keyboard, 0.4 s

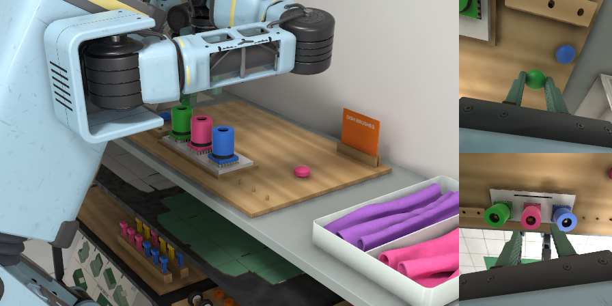R -49 433 1432, -1 100 1, 78 1 -63, 50. L -104 540 1664, 0 100 0, -56 0 83, 32. Base. Camera 612, 0 38 92, 100 0 0

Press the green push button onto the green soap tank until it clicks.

R> d58 f7 s29 q41 l1 L> a2 r37 s58 x7
